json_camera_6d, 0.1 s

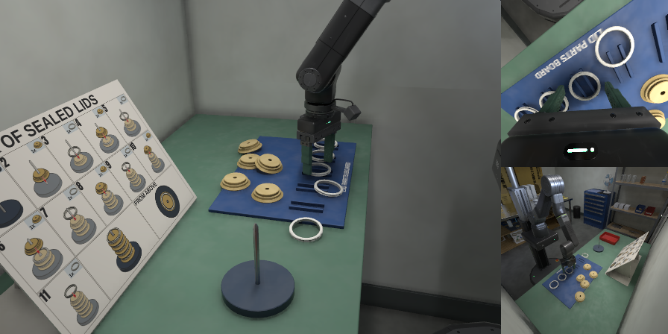R 161 -10 982, 4 90 44, -68 34 -65, 77. Base. Camera 1226, -4 -90 -44
{"arm": {"position": [0.161, -0.010, 0.982], "rotation": [0.734, 0.270, -0.624, -0.678, 0.345, -0.649], "gripper": 0.077}, "base": [0.000, 0.000, 0.000]}

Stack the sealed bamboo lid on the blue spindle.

{"arm": {"position": [0.161, -0.004, 0.986], "rotation": [0.734, 0.272, -0.623, -0.678, 0.345, -0.649], "gripper": 0.077}, "base": [0.000, 0.000, 0.000]}
